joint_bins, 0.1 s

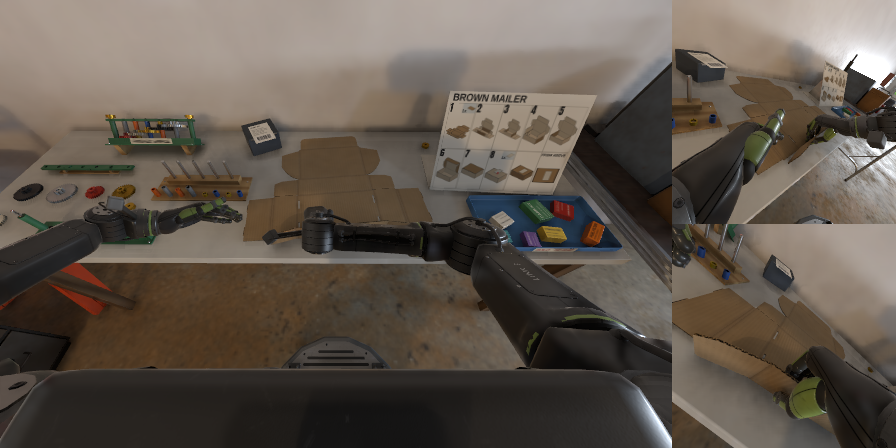R joints 56 10 -88 98 14 -84 83, 457 66 731, 10 1 -99, 99 11 10, 0, tips 16 38 124, 24 50 126, 4 51 124, -12 50 122, -27 49 109. L joints 37 74 -63 87 155 -54 -30, 404 286 811, -33 -81 -49, -93 36 3, 0, tips 56 -104 74, 21 -106 124, 4 -107 125, -13 -107 121, -31 -100 105. Torso joints 340. Base. Head 0 55. Camera 94 3 1297, 57 0 -82, 0 -100 0

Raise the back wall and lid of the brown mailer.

126 130 127 133 126 124 130 1 128 128 128 128 128 128 128 128 128 128 128 128 128 128 128 133 125 126 127 124 127 146 1 128 128 128 128 128 128 128 128 128 128 128 128 128 128 128 128 128 128 128 128 128
